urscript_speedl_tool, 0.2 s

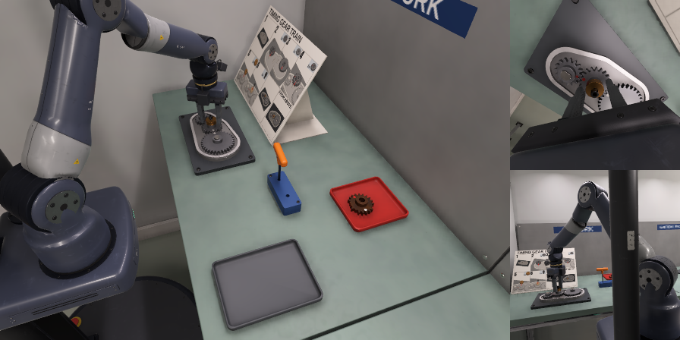R -148 603 853, 0 100 0, 98 0 -20, 42. Base. Camera 664, -1 69 72, 100 2 0

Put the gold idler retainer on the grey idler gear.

speedl(in_tool([0.000, 0.000, 0.000, 0.00, 0.00, 0.02]), a=5)
rq_move(148)
set_base([0.000, 0.000, 0.00])
